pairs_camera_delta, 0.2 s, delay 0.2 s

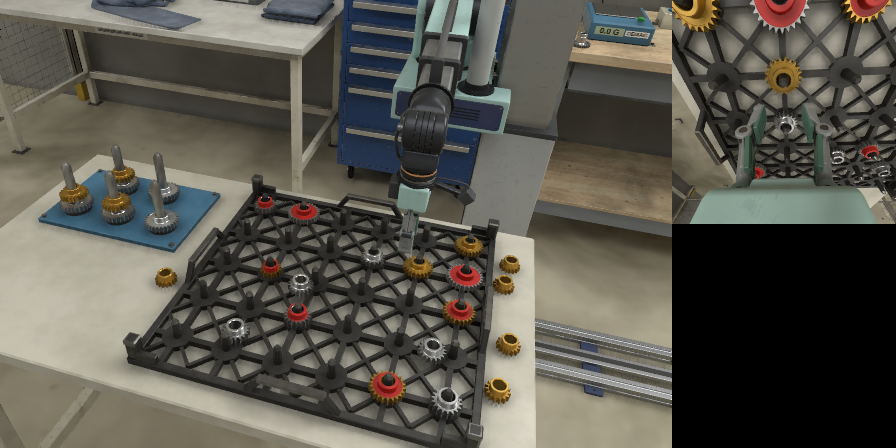R 140 25 1050, -4 80 60, -28 57 -77, 47. Base. Camera 736, 4 -80 -60

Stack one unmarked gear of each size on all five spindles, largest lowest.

position x=+27 y=+8 z=-2 rotation rx=-0.1 ry=+0.2 rz=-0.3 | base forward=+0 left=+0 turn_left=+0.0
